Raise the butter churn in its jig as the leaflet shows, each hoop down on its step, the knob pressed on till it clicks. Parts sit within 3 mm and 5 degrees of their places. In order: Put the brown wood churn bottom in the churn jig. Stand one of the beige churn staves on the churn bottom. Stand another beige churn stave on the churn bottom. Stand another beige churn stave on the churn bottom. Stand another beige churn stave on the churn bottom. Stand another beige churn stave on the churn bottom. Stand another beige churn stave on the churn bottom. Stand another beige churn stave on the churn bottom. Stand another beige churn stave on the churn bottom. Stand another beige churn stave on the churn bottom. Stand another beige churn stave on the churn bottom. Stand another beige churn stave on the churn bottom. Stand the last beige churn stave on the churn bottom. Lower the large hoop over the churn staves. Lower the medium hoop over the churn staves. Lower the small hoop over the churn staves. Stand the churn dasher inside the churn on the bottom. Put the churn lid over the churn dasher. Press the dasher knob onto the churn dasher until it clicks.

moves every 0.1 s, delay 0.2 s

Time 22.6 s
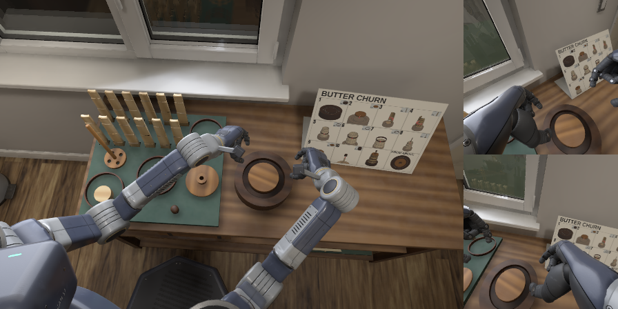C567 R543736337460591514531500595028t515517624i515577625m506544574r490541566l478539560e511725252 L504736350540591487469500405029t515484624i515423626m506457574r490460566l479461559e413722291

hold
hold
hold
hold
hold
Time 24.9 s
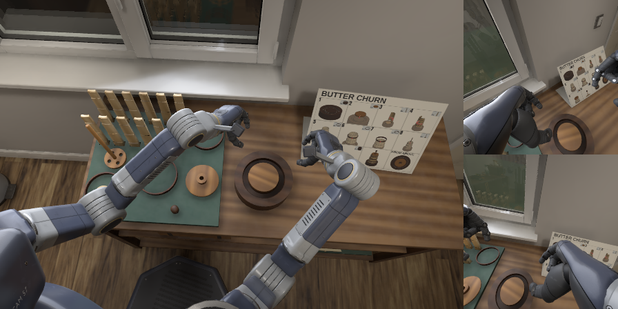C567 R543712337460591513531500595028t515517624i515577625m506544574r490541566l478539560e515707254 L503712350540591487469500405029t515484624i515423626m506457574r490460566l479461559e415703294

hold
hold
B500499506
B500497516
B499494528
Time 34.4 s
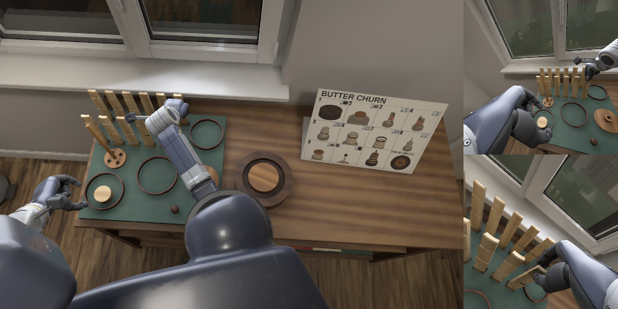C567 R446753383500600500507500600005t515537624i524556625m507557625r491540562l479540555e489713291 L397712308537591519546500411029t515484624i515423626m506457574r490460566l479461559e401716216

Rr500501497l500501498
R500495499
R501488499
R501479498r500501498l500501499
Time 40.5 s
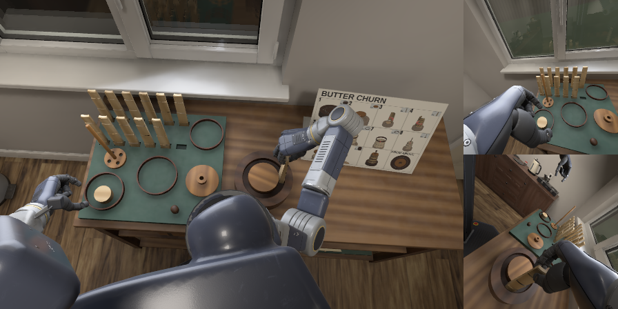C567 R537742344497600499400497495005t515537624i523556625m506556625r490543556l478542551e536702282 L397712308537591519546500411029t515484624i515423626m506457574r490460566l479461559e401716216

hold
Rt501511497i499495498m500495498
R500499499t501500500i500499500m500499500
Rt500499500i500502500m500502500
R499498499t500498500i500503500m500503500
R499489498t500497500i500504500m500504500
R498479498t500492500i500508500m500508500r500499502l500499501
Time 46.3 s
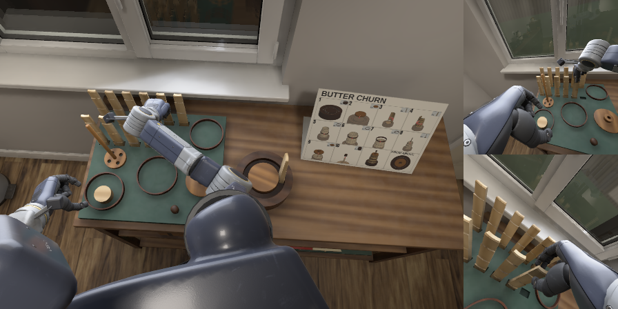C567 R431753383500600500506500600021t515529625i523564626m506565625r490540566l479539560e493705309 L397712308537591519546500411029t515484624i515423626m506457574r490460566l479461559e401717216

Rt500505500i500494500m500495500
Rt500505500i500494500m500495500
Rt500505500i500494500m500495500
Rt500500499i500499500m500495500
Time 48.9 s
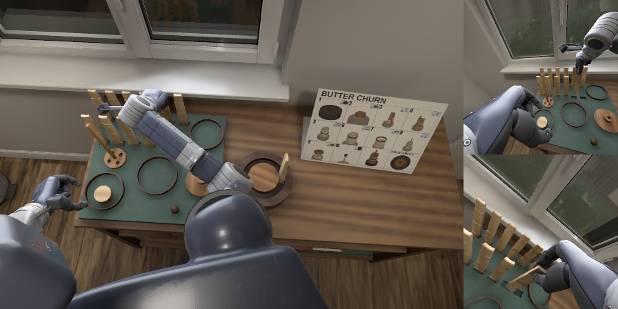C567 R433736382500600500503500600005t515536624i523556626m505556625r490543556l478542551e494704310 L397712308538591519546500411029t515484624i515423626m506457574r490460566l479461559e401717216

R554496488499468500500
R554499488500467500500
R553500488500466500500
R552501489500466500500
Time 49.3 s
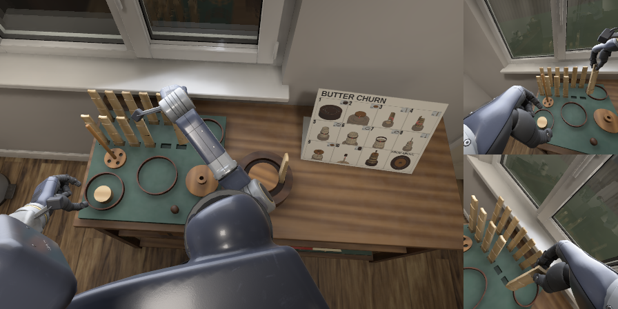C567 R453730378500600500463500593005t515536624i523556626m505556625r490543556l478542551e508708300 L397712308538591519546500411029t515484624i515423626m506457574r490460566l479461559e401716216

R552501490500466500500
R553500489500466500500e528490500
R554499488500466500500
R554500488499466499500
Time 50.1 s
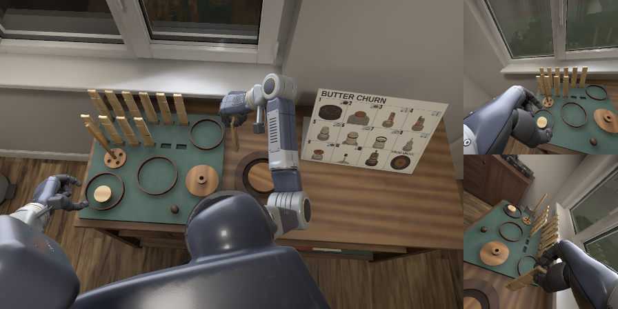C567 R499730369500600501402499518005t515536624i523556626m505556625r490543556l478542551e529702294 L397712308537591519546500411029t515484624i515423626m506457574r490460566l479461559e401716216

R553500488499466499500e527466517
R552500487499467499500e530459516
R550501484500469499500e528460511
R542502481500473499500e524466504
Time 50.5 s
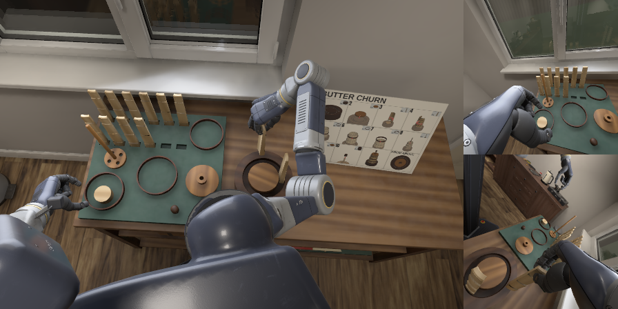C567 R522731364499600500405499468005t515536624i523556626m505556625r490543556l478542551e540691300 L397712308537591519546500411029t515484624i515423626m506457574r490460566l479461559e401716216

R524503478500484499500t502523491m500489494e518481493
R506503477e513494484
R498502484500499500500
hold
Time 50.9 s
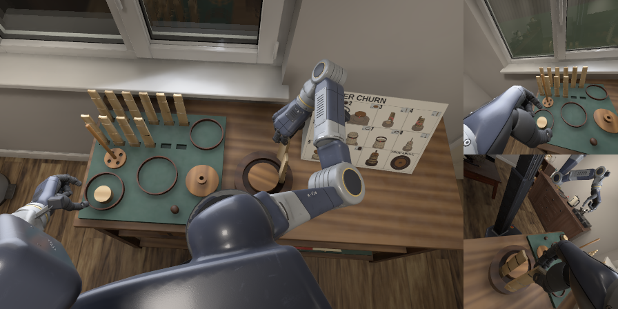C567 R536733356500600500420500440004t515536624i523555626m505556625r490543556l478542551e551678301 L397712308537591519546500411029t515484624i515423626m506457574r490460566l479461559e401716216

hold
hold
hold
hold
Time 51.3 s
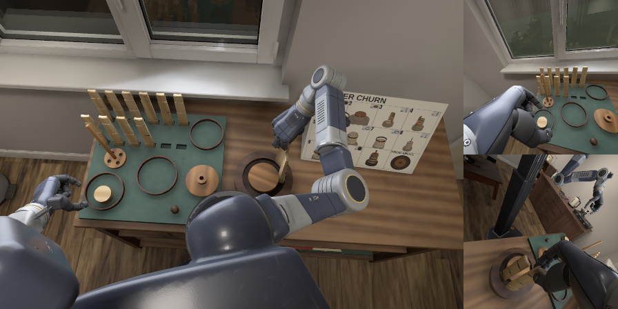C567 R536733353500600500420500440004t515536624i523555626m506556625r490543556l478542551e553678298 L397712308537591519546500411029t515484624i515423626m506457574r490460566l479461559e401716216

hold
hold
hold
R499499498
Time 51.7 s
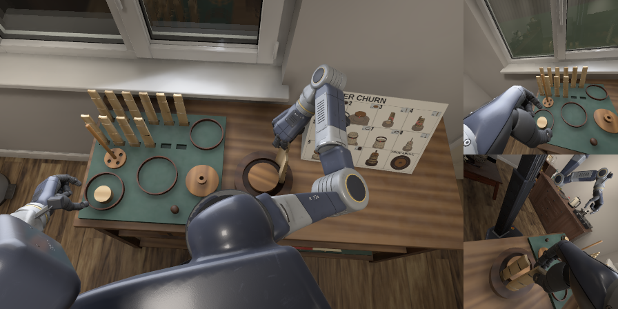C567 R536733353500600500420500440004t515536624i523555626m506556625r490543556l478542551e553678298 L397712308537591519546500411029t515484624i515423626m506457574r490460566l479461559e401716216

hold
R499499498
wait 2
R498503497499502499500
R496507496498504499500e501499499
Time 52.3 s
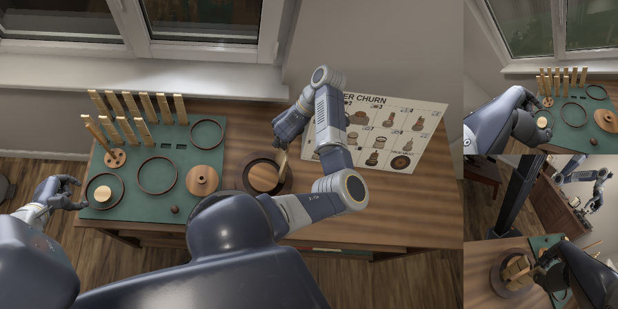C567 R536733353500600500420500440004t515536624i523555626m506556625r490543556l478542551e553678297 L397712308537591519546500411029t515484624i515423626m506457574r490460566l479461559e401716216

R496508496498504499500e502497499
R498506496499503500500e502498499
R499506496500503501500e500502498
R500506496500503501500e499503497
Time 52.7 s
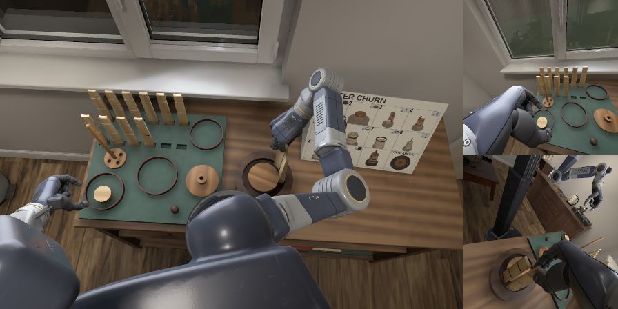C567 R535736352501600498418499443004t515536624i523555626m506556625r490543556l478542551e553678297 L397712308537591519546500411029t515484624i515423626m506457574r490460566l479461559e401716216

R501506497500505500500e500503497
R502506497500506500500
R502505496500506500500
R502504497500506500500
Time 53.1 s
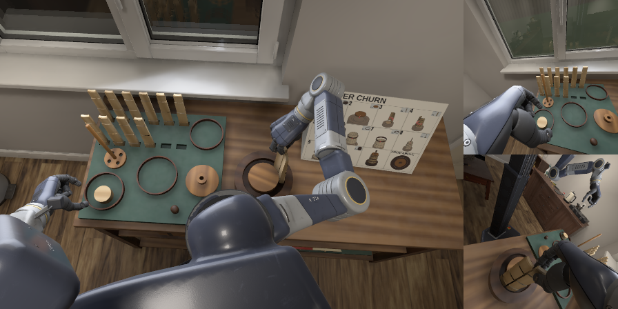C567 R535739351500600497415499448004t515536624i523555626m506556625r490543556l478542551e553678296 L397712308537591519546500411029t515484624i515423626m506457574r490460566l479461559e401716216

R501504498
R501504498
R500502498
hold
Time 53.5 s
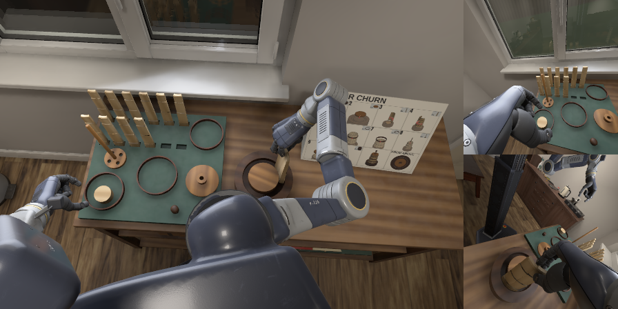C567 R536741351500600497411498455004t515536624i523555626m506556625r490543556l478542551e553680294 L397712308537591519546500411029t515484624i515423626m506457574r490460566l479461559e401717216

hold
Rt501517494i499490496m500492496
Rt500506498i500496499m500497499
Rt500499500i500501500m500501500
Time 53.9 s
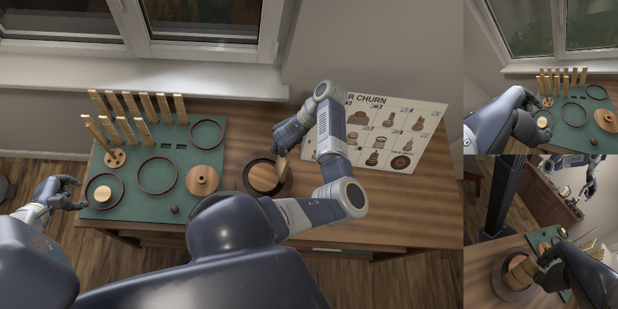C567 R536742351500600497411498455004t515536624i523555626m506556625r490543556l478542551e553680294 L397712308537591519546500411029t515484624i515423626m506457574r490460566l479461559e401717216

R499497499t500498500i499503500m499502500
R499488498t500497500i500504500m500503500
R498478499500501500500t500497500i500504500m500504500
R493472500500504500500t500490500i500512500m500511500r500500503l501498503
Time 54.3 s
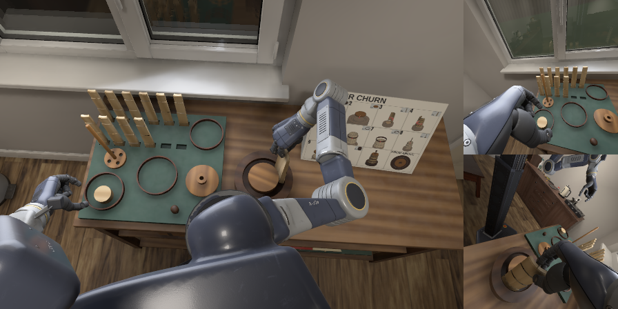C567 R536741351500600497411498455009t514533625i523557626m506558625r490543556l478542551e553680294 L397712308537591519546500411029t515484624i515423626m506457574r490460566l479461559e401717216

R484472502501508500500m500510500r500499504l500499503
R467483507501517500500r500498507l500499504e499506493
R450495512500525500500r500499504l500499502e493515492
R442500514500528500500r499501504l501498504e488521492
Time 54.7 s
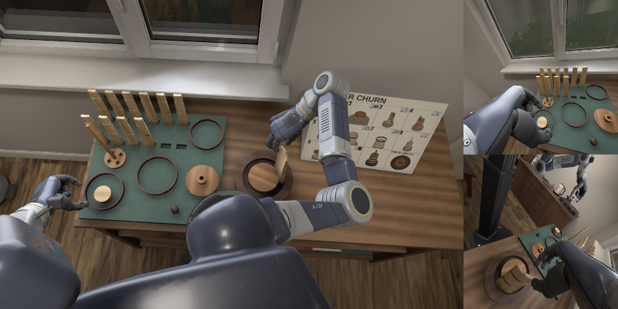C567 R531730352500600498407499463028t514525625i523568626m506568625r490542559l478541554e554679292 L397712308537591519546500411029t515484624i515423626m506457574r490460566l479461559e401717216

R441500514501529500500t501500500r500500502e486522492
R442500514501530500500r500500502l501499504e485521493
R442500514501530500500l500500502e483520497
R441501515501530500500i501500500r500499501e482519501
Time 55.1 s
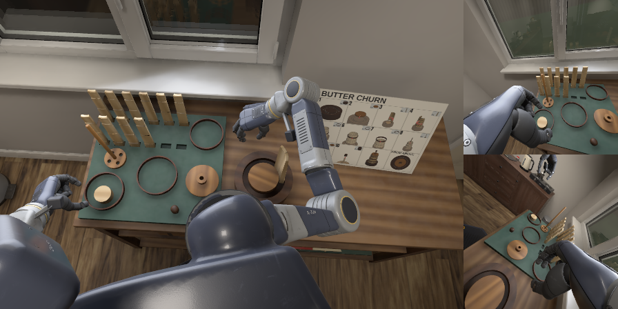C567 R506730358500600498400500504031t515523625i523570626m506570625r490541564l479539558e550687289 L397712308537591519546500411029t515484624i515423626m506457574r490460566l479461559e401716216

R440502515501530500500r500499501e480517506
R440503515501530500500e478516510
R440503515501530500500r500500501
R441504515501530500500i500500499r500500501
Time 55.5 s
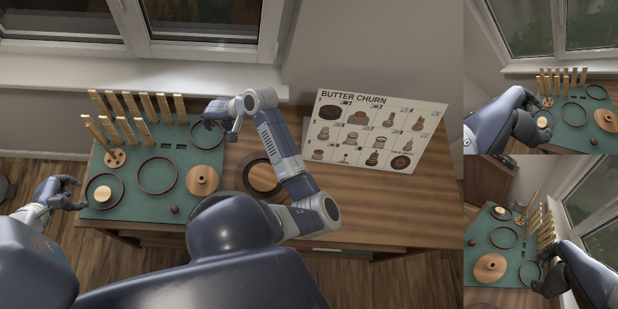C567 R481731365499600498412500548031t515524625i524570626m506570625r490540565l479539559e543694290 L397712308537591519546500411029t515484624i515423626m506457574r490460566l479461559e401716216

R441503515502530500500
R440503515502529499500
R440504515501529499500
R441505515501530499500
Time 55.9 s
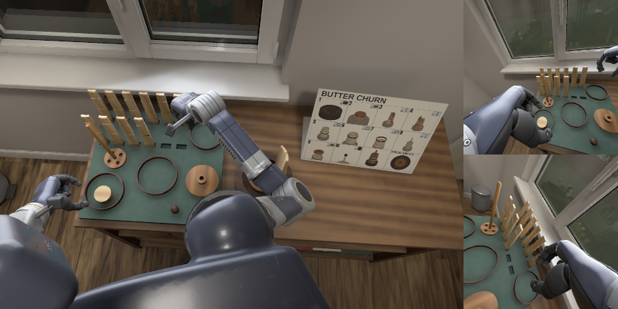C567 R456732373499600499441500581031t515524625i524570625m506570625r490540566l479539559e530700299 L397712308537591519546500411029t515484624i515423626m506457574r490460566l479461559e401716216

R442504515501530499500e444489540
R443504514501529499500e440482537
R447504512502526499500e438480529
R462508507502519499500
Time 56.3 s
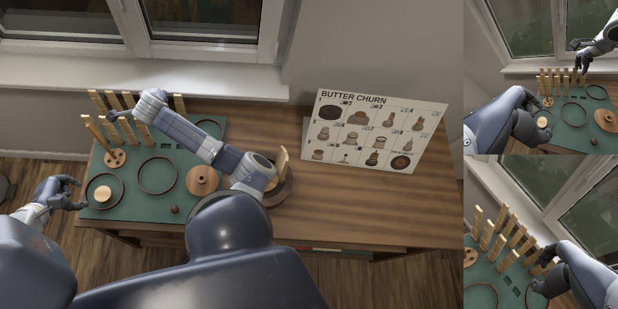C567 R431735380500600499481501598031t515524625i524570625m506570625r490540566l479539559e508698315 L397712308537591519546500411029t515484624i515423626m506457574r490460566l479461559e401716216

R479511504501511500500
R493508502
hold
hold
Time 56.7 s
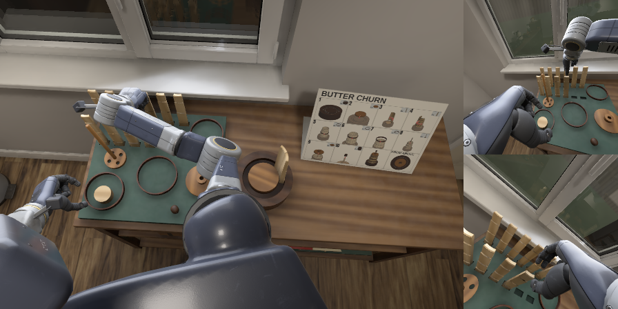C567 R416739383500600500506500600031t515524625i524570625m506570625r490540566l479539559e488692323 L397712308538591519546500411029t515484624i515423626m506457574r490460566l479461559e401716216

hold
hold
R500500499500501500500
hold
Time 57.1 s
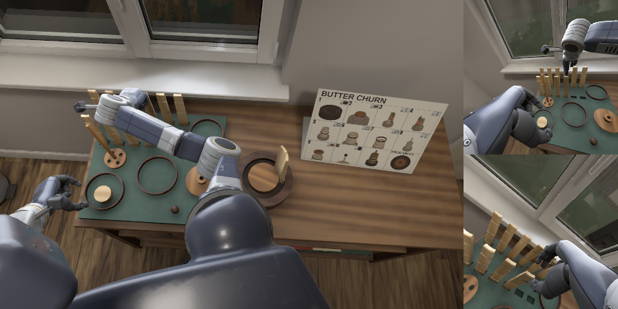C567 R416739383500600500506500600031t515524625i524570625m506570625r490540566l479539559e487692323 L397712308537591519546500411029t515484624i515423626m506457574r490460566l479461559e402716216

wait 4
R501499499
hold
hold
hold
R501509500
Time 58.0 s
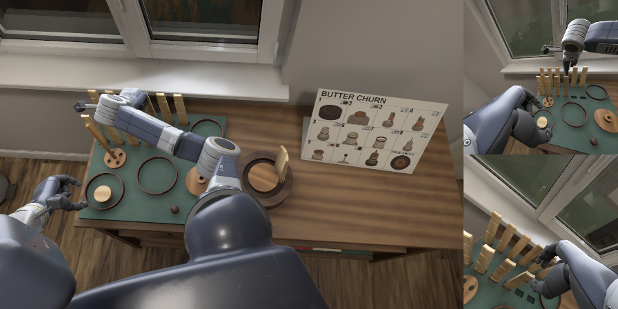C567 R416739383500600500506500600031t515524625i524570625m506570625r490540566l479539559e487692323 L397712308537591519546500411029t515484624i515423626m506457574r490460566l479461559e401716216

R501518501
R500523500
R500523500
R500521499
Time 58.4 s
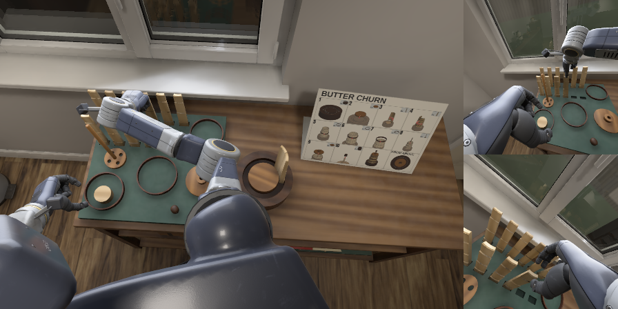C567 R417744384500600500506500600031t515524625i524570625m506570625r490540566l479539559e487693322 L397712308537591519546500411029t515484624i515423626m506457574r490460566l479461559e401716216

R501517499
R501510499
hold
hold
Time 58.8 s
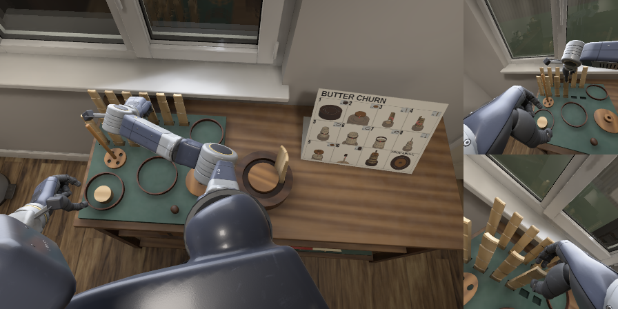C567 R417753384500600500506500600031t515524625i524570625m506570625r490540566l479539559e485695320 L397712308537591519546500411029t515484624i515423626m506457574r490460566l479461559e401716216

hold
Rt500506500i500496500m501495500
hold
Rt500506500m500495500
Rt500505500i500496500m500495500
Rt500505500i500496500m500495500
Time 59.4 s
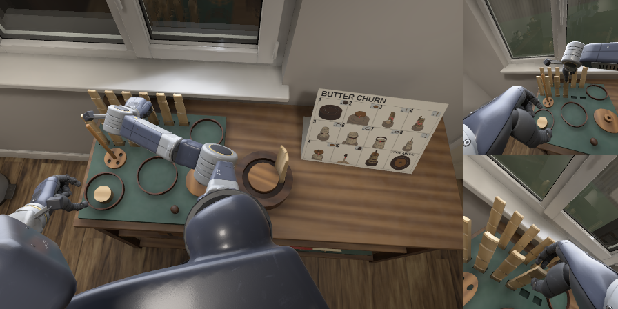C567 R417753384500600500506500600022t515528625i524566625m507565625r490540566l479539559e485695320 L397712308537591519546500411029t515484624i515423626m506457574r490460566l479461559e401716216

Rt500505500m500495500
Rt500505500i500496500m500495500
Rt500505500i500496501m500495500
Rt500505500m500494500
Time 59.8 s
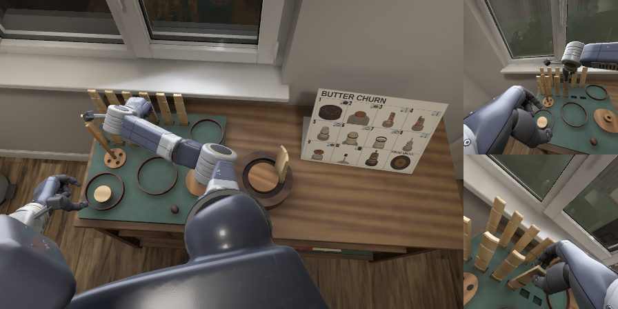C567 R417753384500600500506500600013t515533625i524563625m507560625r490540566l479539559e485695320 L397712308537591519546500411029t515484624i515423626m506457574r490460566l479461559e401716216

Rt499500499i500495500m500500499
Ri500493499
Rt500505499i500497499m500497499
Rt501514497i499496499m499492498r500500499l500500499
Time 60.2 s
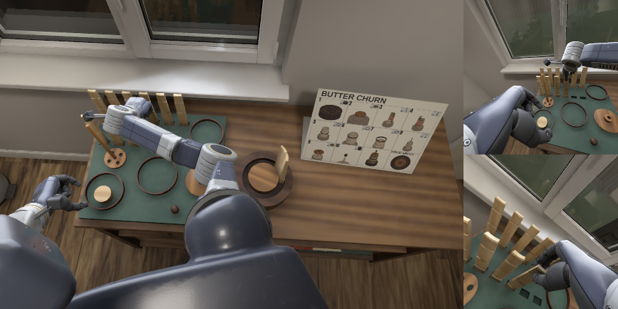C567 R417753384500600500506500600008t515535625i524559626m507557626r490540566l479539559e485695320 L397712308537591519546500411029t515484624i515423626m506457574r490460566l479461559e401716216

Rt503523492i498494497m499489496r500500497l501500497
Rt503527489i497489496m499487494
Rt503526489r500500497
Ri498488495r500500497l501501497
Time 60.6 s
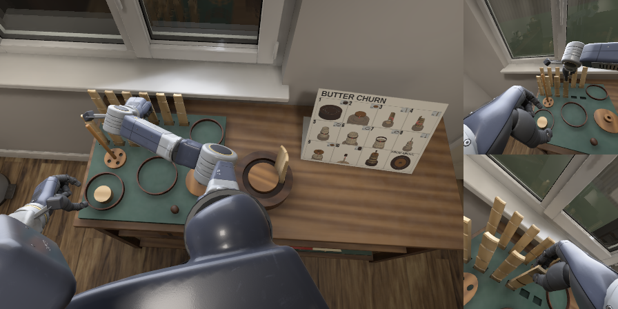C567 R417753384500600500506500600005t515536625i524557626m506557626r490540565l479539558e485695320 L397712308537591519546500411029t515484624i515423626m506457574r490460566l479461559e401716216

Rt503524490
Rm498486493r500500497
Rr500500497l500500498
hold
